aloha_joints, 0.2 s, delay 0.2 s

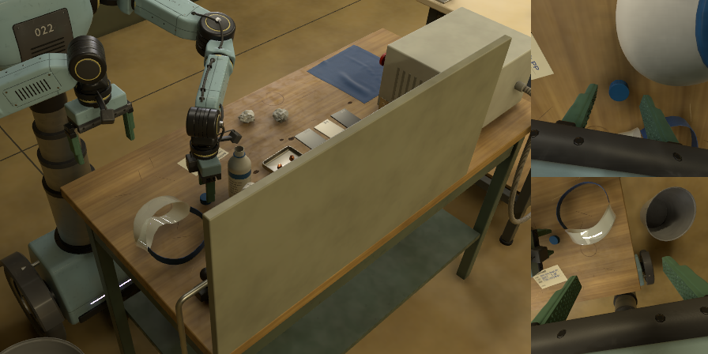R joints 93 18 -74 82 -90 107 -116, 487 -72 287, 0 0 -100, 0 -100 0, 110. L joints 75 27 -89 76 79 -80 118, 521 154 43, 0 -2 -100, 93 -37 0, 58. Torso joints 305. Camera 1423 -476 1108, -54 49 -68, 66 75 2
[1.303, 0.479, -1.553, 1.328, 1.376, -1.400, 2.058, 0.53, 1.616, 0.321, -1.285, 1.425, -1.571, 1.874, -2.031, 1.00, 0.305]

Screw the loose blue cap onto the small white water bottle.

[1.260, 0.454, -1.562, 1.285, 1.347, -1.360, 2.046, 0.53, 1.616, 0.321, -1.285, 1.426, -1.571, 1.874, -2.031, 1.00, 0.305]
